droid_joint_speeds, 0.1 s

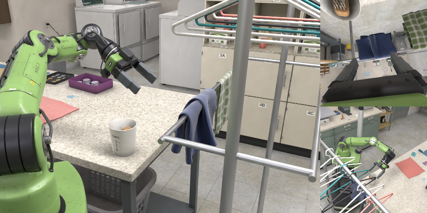R joints -86 68 -46 53 60 77 46, 362 341 1093, 58 -58 -57, 71 70 1, 94. Torso joints 248. Camera 117 -558 1411, 29 87 -39, 95 -31 0

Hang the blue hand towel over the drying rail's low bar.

[-0.06, 0.04, -0.23, -0.10, -0.12, 0.22, 0.00, 0.00, 0.000]
